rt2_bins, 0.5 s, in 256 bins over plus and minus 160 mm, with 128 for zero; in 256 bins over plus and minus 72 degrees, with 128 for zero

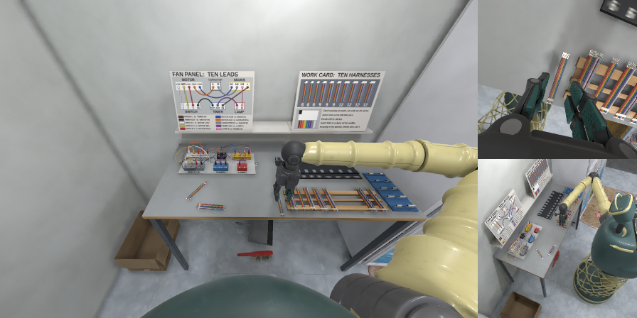R 485 -343 69, 0 0 -100, -29 -96 0, 40. Base. Head -18 40. Camera 131 -27 637, 73 -24 -64, -31 -95 0

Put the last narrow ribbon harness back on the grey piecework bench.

0 127 128 115 128 128 127 201 128 128 128 128 128
